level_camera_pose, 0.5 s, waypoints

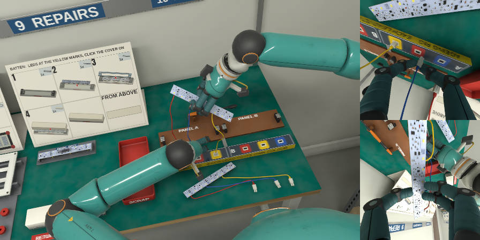R -23 643 599, -54 83 13, -19 3 -98, 16, tips 0 -20 130, 12 15 130, -12 10 132. L -52 847 577, 8 82 57, -90 30 -30, 25, tips 0 7 143, 12 -13 142, -12 -57 147. Base. Camera 910, -8 76 64, 99 10 0
R494661400446583513481503402016t500500500i500500500m500500500 L487712394508582557410530470025t500500500i500500500m500500500 B500500500

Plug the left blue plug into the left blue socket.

R489666400458590512478502403001t500506497i500495497m500496498 L481710393500578562415533458010t500493497i500509496
